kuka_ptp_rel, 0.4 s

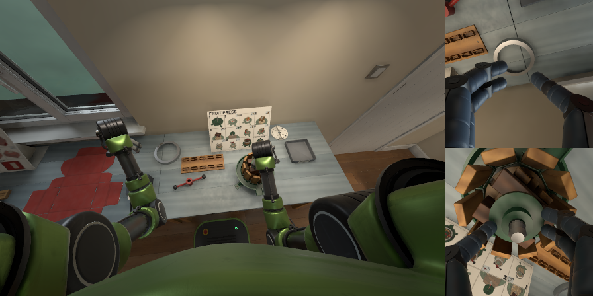R joints -4 -9 122 -27 -86 -137, 435 -246 198, -2 2 -100, -71 70 3, 55, tips 0 -37 145, 12 36 147, -12 36 147. L joints 18 12 118 -25 -96 -135, 527 399 315, 17 -6 -98, 34 94 0, 29, tips 0 24 145, 12 -23 147, -12 -23 146. Torso joints 740. Base. Head -6 59. Camera 101 -6 950, 51 -5 -86, -10 -99 0

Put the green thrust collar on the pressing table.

R: PTP_REL {A1 0.31, A2 0.09, A3 -0.18, A4 0.14, A5 0.21, A6 -0.22}
R: GRIP(55.2)
L: PTP_REL {A1 -0.19, A2 -0.06, A3 0.14, A4 -0.11, A5 -0.14, A6 0.10}
L: GRIP(28.8)
